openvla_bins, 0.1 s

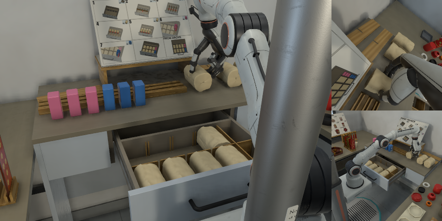R 150 -163 1183, -42 85 32, 85 25 46, 53, tips 21 26 176, 33 100 178, 9 101 178, -14 60 81, -31 59 74. Base. Camera 583, -1 -90 -44

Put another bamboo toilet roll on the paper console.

128 129 129 128 128 128 72 128 128 128 128 128 128 128 128 128 128 128 128 128 128 128 128 128 128
